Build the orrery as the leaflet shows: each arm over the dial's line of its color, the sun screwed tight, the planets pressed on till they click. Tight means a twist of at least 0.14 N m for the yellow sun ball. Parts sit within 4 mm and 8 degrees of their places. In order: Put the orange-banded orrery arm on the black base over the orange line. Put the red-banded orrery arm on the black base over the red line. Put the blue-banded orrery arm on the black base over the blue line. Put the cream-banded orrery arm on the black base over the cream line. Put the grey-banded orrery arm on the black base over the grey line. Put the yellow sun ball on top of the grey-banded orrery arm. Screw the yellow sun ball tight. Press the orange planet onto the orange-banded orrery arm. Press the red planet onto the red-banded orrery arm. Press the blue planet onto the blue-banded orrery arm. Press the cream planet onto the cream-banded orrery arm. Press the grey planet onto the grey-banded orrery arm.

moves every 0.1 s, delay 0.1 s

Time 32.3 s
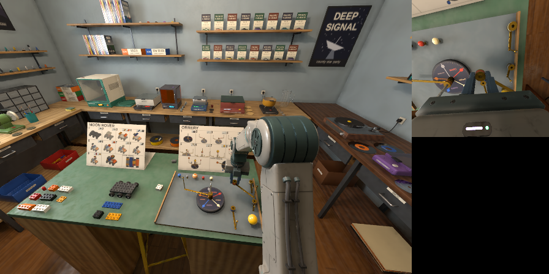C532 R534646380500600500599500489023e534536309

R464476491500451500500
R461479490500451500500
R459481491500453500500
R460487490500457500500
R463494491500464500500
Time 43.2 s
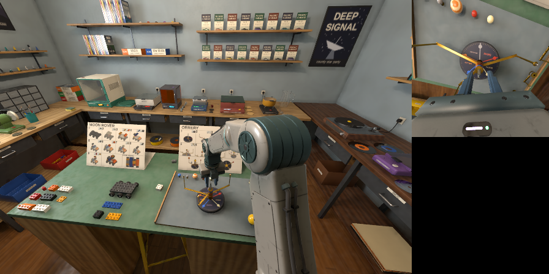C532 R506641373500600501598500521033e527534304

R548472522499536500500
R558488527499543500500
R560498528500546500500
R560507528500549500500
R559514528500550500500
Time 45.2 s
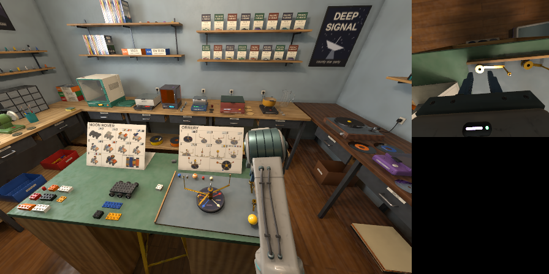C532 R565662401500600500486500401033e538556332

R500521501
R500519501
R499514500
R500508500
R500504499
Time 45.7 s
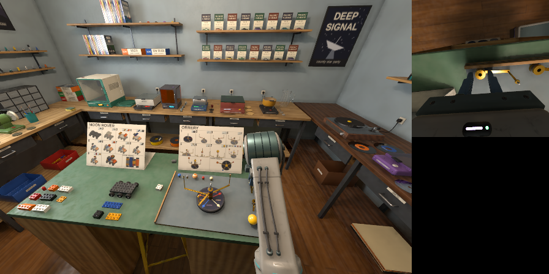C532 R565671401500600500486500401033e539560335

hold
hold
R500499500500500500467
hold
hold
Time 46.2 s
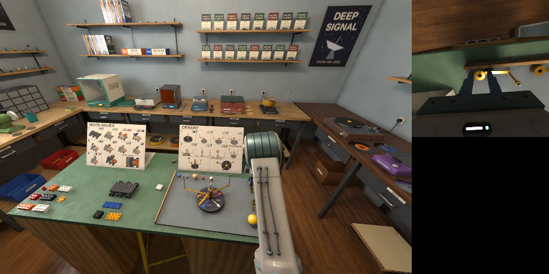C532 R565672401500600500486500401023e539561335

hold
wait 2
R500485500500498500500
R498469499500495500500
R492450496500490500500
R484441492500485500500
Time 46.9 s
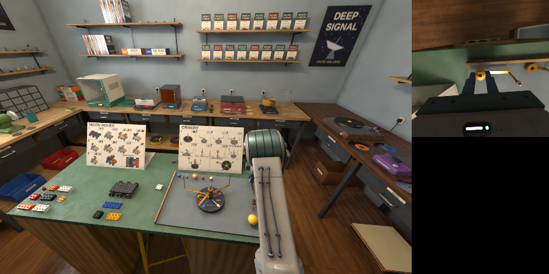C532 R565664400500600500490500400023e538558333

R473439487500481500500
R462445481500479500500
R452456477499478500500
R445465474499477500500
R440477472499476500500
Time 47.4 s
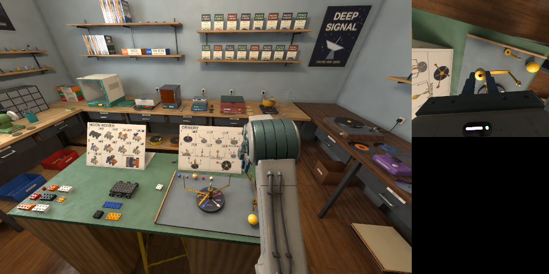C532 R547637392500600500525500403023e533541316

R438485470500477500500
R437494470500478500500
R439500472500480500500
R447507475499483500500
R457510480499487500500
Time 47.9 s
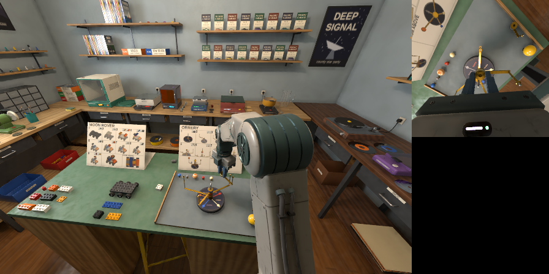C532 R515632378501600501560500420023e525533301

R470512485499491501500
R481512491500495501500
R490508495500497500500
R497503499500499500500
R500500500
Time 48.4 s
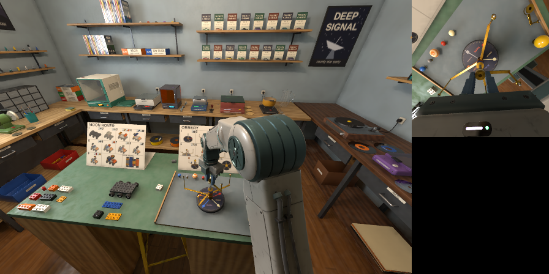C532 R504637372500600500570500428023e521533299

hold
hold
R500500500
R500502500500499500500
R500504500
R500505500
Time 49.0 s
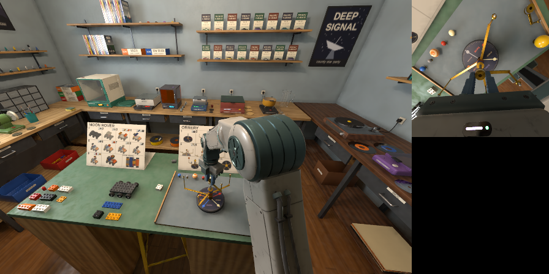C532 R504638372500600500570500428023e521533299

R500505499
R501506499
R500506500
R500506500
R500506500
